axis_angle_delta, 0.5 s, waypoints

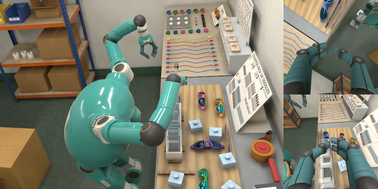R 399 69 319, 8 83 -56, 100 -6 4, 0, tips 0 -8 145, 12 6 146, -12 5 146. L 228 422 269, 18 0 -98, -85 -50 -16, 16, tips 0 17 145, 12 -16 146, -12 -16 147. Base. Camera 421 -1213 1220, -13 79 -60, 99 9 -11

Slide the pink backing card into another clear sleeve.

right position: -0.3 -0.5 -10.2; rotation: 0.70 -0.08 -0.71 1.9; thumb: 0.0 1.0 -0.5; index: 0.0 -0.9 -0.4; middle: 0.0 -0.9 -0.4
left position: 0.0 0.0 0.0; rotation: 0.78 0.58 0.22 0.1; gripper: 1.6; thumb: 0.0 0.0 0.0; index: 0.0 0.1 0.0; middle: 0.0 0.0 0.0
base: 0.0 0.0 0.0
